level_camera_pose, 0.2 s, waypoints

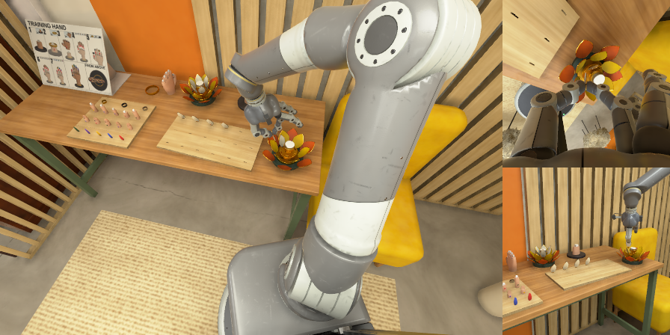R 75 606 570, 33 93 14, 87 -36 33, 0, tips 0 -12 175, 30 104 172, 0 7 177, -30 96 175. Base. Head -10 56. Camera 772, 0 83 56, 100 0 0
R519652392533593514587464533000t500500500i500500500m500500500r500500500 B500500500 E500500

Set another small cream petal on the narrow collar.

R524656390535593510590463525000t500508497i500495503m500487494r500498501 E499500
